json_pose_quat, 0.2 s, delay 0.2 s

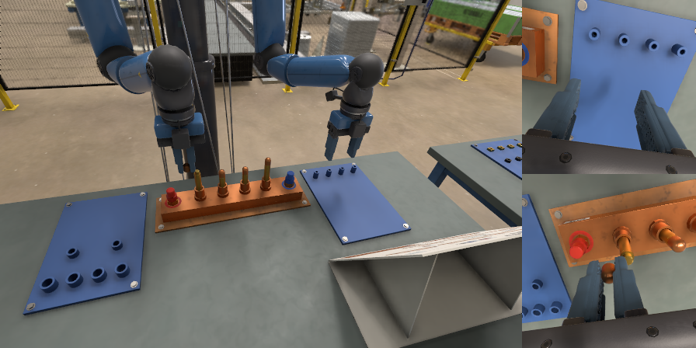R 414 -45 148, 0 0 -100, -1 100 0, 15. L 408 367 124, 1 0 -100, -1 100 0, 60. Base. Camera 912 -15 539, -72 22 -65, 25 97 5
{"right": {"position": [0.414, -0.045, 0.148], "rotation": [0.001, -0.005, 1.000, -0.002], "gripper": 0.015}, "left": {"position": [0.408, 0.367, 0.124], "rotation": [0.003, -0.006, 1.000, 0.001], "gripper": 0.060}, "base": [0.000, 0.000, 0.000]}

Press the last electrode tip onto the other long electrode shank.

{"right": {"position": [0.412, -0.023, 0.149], "rotation": [0.000, -0.005, 1.000, 0.000], "gripper": 0.006}}
